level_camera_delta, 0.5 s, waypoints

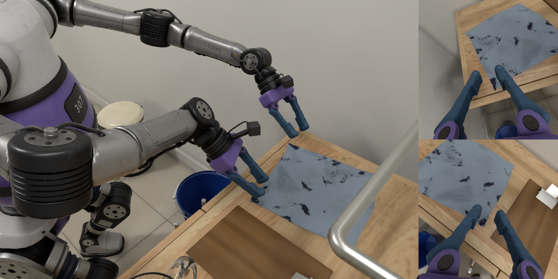R 87 568 511, 66 72 -21, -31 0 -95, 28. L 210 567 700, 49 65 -59, -76 -1 -65, 28. Camera 1429, -2 65 76, 100 4 0

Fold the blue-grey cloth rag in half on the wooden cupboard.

R501541497500498500500 L501541496503498502500
